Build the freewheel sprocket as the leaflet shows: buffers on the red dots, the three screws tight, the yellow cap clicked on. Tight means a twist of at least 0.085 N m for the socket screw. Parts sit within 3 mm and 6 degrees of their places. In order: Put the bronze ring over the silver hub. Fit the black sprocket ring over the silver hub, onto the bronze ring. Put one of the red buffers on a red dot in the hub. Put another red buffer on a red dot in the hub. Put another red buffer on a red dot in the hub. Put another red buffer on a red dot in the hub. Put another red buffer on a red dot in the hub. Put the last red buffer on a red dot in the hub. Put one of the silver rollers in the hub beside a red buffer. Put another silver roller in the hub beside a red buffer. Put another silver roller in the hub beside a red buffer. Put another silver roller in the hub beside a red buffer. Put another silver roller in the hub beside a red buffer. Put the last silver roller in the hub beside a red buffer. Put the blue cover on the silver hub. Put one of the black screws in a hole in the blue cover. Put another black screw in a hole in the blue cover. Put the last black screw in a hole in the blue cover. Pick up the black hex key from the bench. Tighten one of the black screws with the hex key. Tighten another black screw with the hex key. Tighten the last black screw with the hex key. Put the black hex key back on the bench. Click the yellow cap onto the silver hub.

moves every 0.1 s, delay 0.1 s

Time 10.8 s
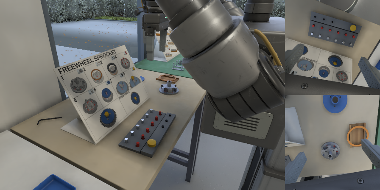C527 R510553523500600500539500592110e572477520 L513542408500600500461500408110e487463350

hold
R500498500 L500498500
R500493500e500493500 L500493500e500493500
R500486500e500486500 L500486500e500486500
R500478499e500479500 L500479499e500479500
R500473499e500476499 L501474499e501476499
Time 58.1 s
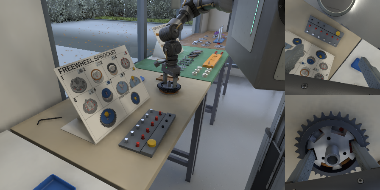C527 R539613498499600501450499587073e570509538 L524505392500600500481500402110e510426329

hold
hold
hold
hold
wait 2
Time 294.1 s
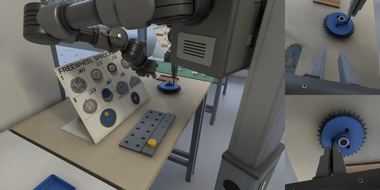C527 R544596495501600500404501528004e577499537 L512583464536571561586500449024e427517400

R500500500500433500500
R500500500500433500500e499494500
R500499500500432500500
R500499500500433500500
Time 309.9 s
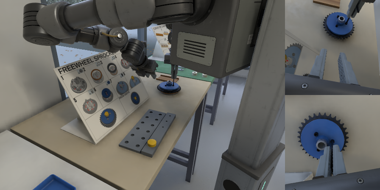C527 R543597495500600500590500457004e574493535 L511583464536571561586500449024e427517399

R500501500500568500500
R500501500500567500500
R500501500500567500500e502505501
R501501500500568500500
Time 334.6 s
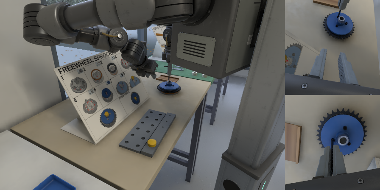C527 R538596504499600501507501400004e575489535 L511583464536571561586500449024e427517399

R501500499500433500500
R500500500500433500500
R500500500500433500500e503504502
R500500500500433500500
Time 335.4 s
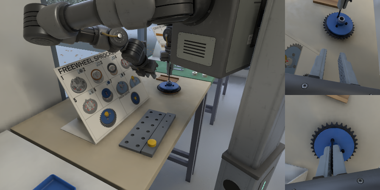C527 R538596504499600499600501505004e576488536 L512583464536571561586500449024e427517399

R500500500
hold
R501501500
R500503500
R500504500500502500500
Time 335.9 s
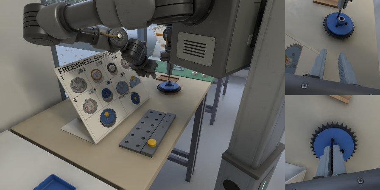C527 R538596504499600499600501509004e576488536 L512583464536571561586500449024e427517399

R500504499500504500500
R500503500500517500500
R500502500500538500500
R500501500500555500500
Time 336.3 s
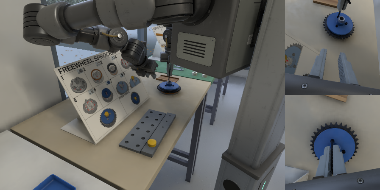C527 R538597504499600499600501495004e575490536 L511583464536571561586500449024e427517399

R500501500500561500500
R500501500500563500500
R500501500500563500500e503506502
R500501500500563500500
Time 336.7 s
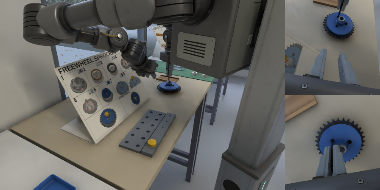C527 R538597504499600500566501425004e577493537 L512583464536571561586500449024e427517399

R500501500500562500500
R500501500500562500500
R500501500500563500500
R501501500500563500500e502508502
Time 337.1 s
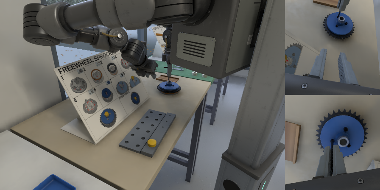C527 R538597504499600501501501400004e578496537 L511583464536571561586500449024e427517399

R501501500500564500500
R501501500500563500500
R501501500500563500500e502507501
R501501500500563500500
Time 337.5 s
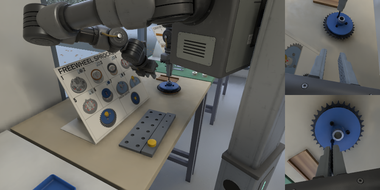C527 R538597504500600501420500440004e579499538 L511583464536571561586500449024e427517399

R501501500500564500500
R501501500500563499500
R501501500500563500500e501507500
R501501500500563500500e499496500
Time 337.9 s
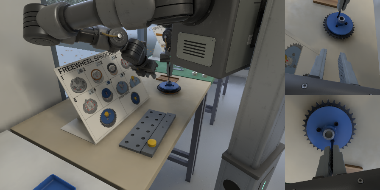C527 R538597504501600501402500518004e580502538 L511583464536571561586500449024e427517399

R501501500500563500500e499495500
R500501500499563499500
R500501500499563499500e503506501
R501501500500563500500
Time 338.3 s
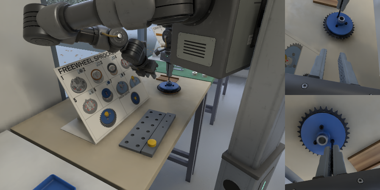C527 R538597504501600500446501584004e580502538 L511583464536571561586500449024e427517399

R501501500500563500500e499495500
R501501499500563500500
R500501500500563500500
R500501500500550500500e501505500
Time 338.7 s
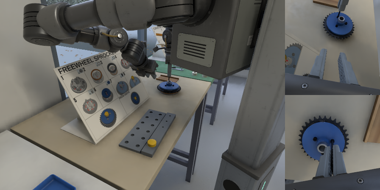C527 R538597504500600499526501597004e581502538 L512583464536571561586500449024e427517399

R500501500500529500500
hold
hold
hold
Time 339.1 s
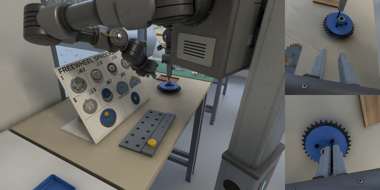C527 R538597504500600499558500581004e581503538 L512583464536571561586500449024e427517399

R500497500500493500500
R500494500500483500500
R500494500500464500500
R500497500500447500500
R500499499500436499500e494491499
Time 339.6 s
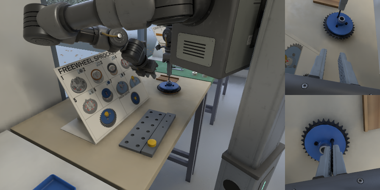C527 R538596504500600499547500588004e581501538 L511583464536571561586500449024e427517399

R500500500500433500500
R500500500500432500500e494488498
R500500501500433500500
R500499501500432500500
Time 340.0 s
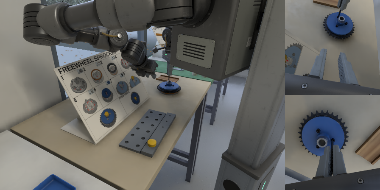C527 R538596504501600500457501590004e579498538 L511583464536571561586500449024e427517400

R500500500500433500500
R500499500500433500500e496491498
R500500500500433500500
R500500500500433500500
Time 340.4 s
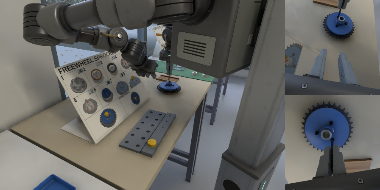C527 R538596504501600500406501535004e578495537 L512583464536571561586500449024e427517399

R500500500500433500500e498491499
R500500499500433501500
R500500499500432500500
R500499500500433500500e497490498
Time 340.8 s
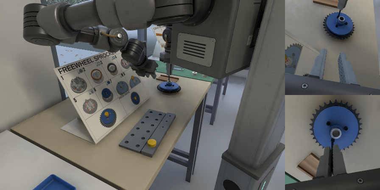C527 R538596504500600501420501441004e576492536 L512583464536571561586500449024e427517399

R500499500500433500500
R500499500500433500500
R500500499500433500500e503501502
R500500500500433500500
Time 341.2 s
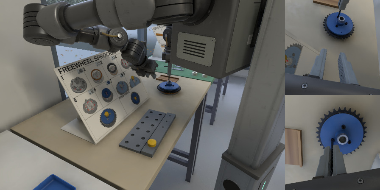C527 R538596504499600501495501400004e575489535 L511583464536571561586500449024e427517399

R501500500499433500500
R500500500500433500500
R500500500500433500500e502503501
R500500499500433500500
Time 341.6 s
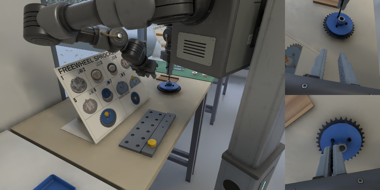C527 R538596504499600500566500425004e576488536 L512583464536571561586500449024e427517399

R501500500500437500500
R501499500500457500500
R500500500500480500500
hold
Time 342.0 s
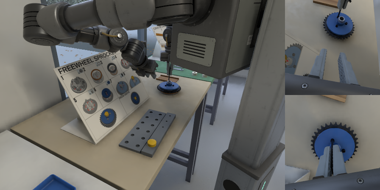C527 R538596504499600499600501504004e576489536 L512583464536571561586500449024e427517399

R500500500
hold
R501501500
R500502500
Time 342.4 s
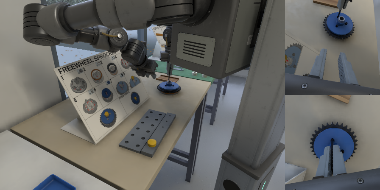C527 R538596504499600499600501508004e576489536 L511583464536571561586500449024e427517399

R500504500500502500500
R500504499500505500500
R500504500500519500500
R500502500500540500500
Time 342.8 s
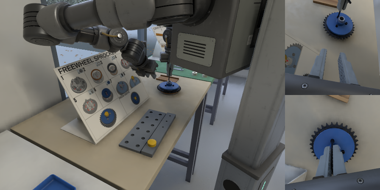C527 R538597504499600499600501506004e575490536 L512583464536571561586500449024e427517399

R500501500499559500500
R500501500500567500500e503508502
R500501500500568500500
R500501500500567500500
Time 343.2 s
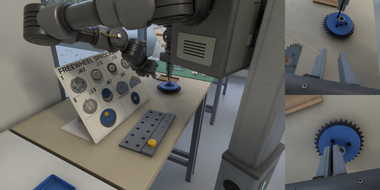C527 R538597504499600500576500435004e577493537 L512583464536571561586500449024e427517399

R500501500500568500500
R500501500500568500500e504508502
R501501501500569500500
R501501500500568500500
